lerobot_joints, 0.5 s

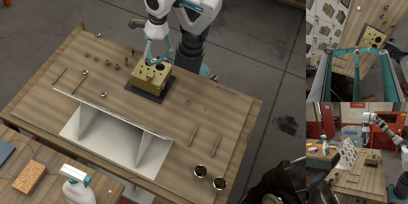R joints 142 16 -83 92 126 -104 -96, 547 43 277, 0 0 -100, -100 3 0, 17, tips 0 -15 198, 13 8 199, -13 8 198. Torso joints 156. Base. Camera 1302 418 1250, -51 -24 -83, -51 86 7
{"j1.pos": 141.5, "j2.pos": 16.4, "j3.pos": -82.7, "j4.pos": 92.3, "j5.pos": 125.5, "j6.pos": -104.3, "j7.pos": -95.7, "grip.pos": 10, "thumb_x.pos": 0.0, "thumb_y.pos": -14.7, "thumb_z.pos": 198.2, "index_x.pos": 13.2, "index_y.pos": 7.9, "index_z.pos": 198.6, "middle_x.pos": -12.9, "middle_y.pos": 7.7, "middle_z.pos": 198.4, "t1.pos": 155.6, "forward.pos": 0.0, "left.pos": 0.0, "turn_left.pos": 0.0}

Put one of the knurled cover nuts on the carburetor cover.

{"j1.pos": 131.5, "j2.pos": 17.6, "j3.pos": -78.5, "j4.pos": 106.1, "j5.pos": 119.2, "j6.pos": -100.9, "j7.pos": -131.7, "grip.pos": 1, "thumb_x.pos": 0.0, "thumb_y.pos": -4.0, "thumb_z.pos": 194.4, "index_x.pos": -1.8, "index_y.pos": -1.6, "index_z.pos": 192.4, "middle_x.pos": 1.9, "middle_y.pos": -0.7, "middle_z.pos": 192.2, "t1.pos": 155.1, "forward.pos": -0.1, "left.pos": 0.0, "turn_left.pos": 0.0}
